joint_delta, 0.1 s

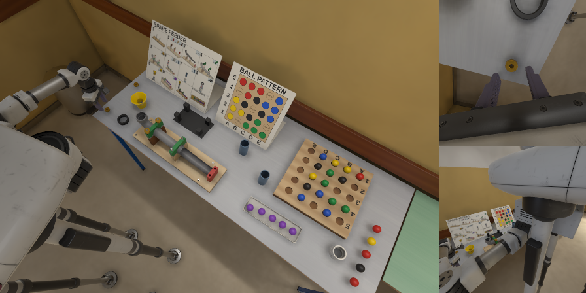R joints -89 85 102 100 97 80 63, 631 321 816, 0 0 -100, -96 -26 0, 45. Torso joints 667. Base. Camera 176 -497 1770, 42 18 -89, 37 -93 -1

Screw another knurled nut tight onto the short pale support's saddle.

R506486516488515485501500 B500500500
